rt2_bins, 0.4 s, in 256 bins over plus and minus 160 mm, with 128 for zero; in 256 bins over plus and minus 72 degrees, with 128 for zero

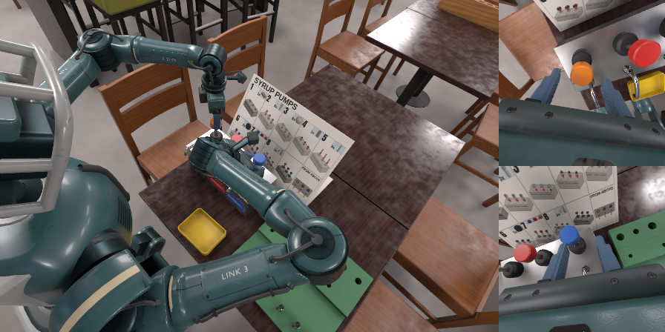R 473 -119 242, 69 -12 -71, -17 -98 0, 44. L 519 98 229, 0 0 -100, -56 -83 0, 66. Base. Camera 122 -376 850, 45 35 -82, 69 -72 7

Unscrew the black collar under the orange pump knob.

0 128 128 128 128 128 128 154 127 128 86 128 128 128 103 128 128 128
